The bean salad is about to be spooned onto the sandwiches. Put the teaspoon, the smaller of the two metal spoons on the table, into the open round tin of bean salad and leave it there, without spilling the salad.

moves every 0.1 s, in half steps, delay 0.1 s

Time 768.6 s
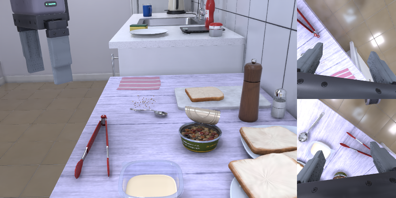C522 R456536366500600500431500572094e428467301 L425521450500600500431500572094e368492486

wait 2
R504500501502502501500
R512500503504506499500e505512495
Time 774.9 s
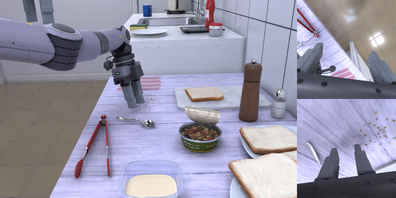C522 R488589457522597486553500585034e452529397 L425521450500600500431500572094e368492486

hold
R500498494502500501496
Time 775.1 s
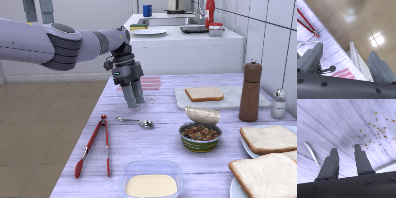C522 R488589458522597486553500585034e452529398 L425521450500600500431500572094e368492486

R495496488
R492494477501500502500
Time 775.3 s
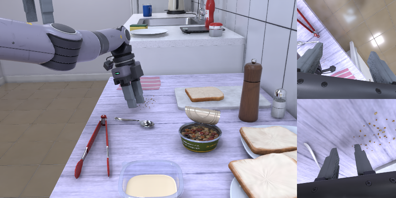C522 R488589457522597486553500585034e453530397 L425521450500600500431500572094e368492486

R487492472501500504500e523502459
R484492460503500505500e530504444
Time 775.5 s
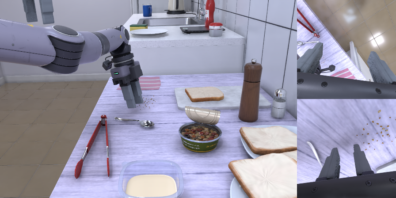C522 R487588455521597487553500585030e455530394 L425521450500600500431500572094e368492486

R481492456503500505500
R482496452503500505500
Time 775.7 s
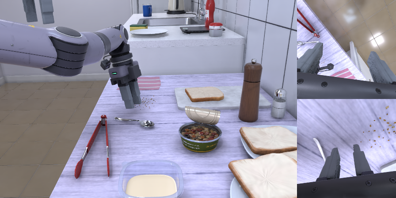C522 R486587452520597488553500585030e458531388 L425521450500600500431500572094e368492486

R481500456503500505500
R483508462503500505500
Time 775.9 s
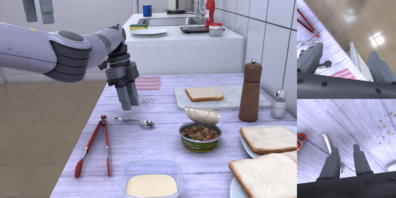C522 R484586447519598489553499585030e460532382 L425521450500600500431500572094e368492486

R487510470503500505500
R491514479501500504500
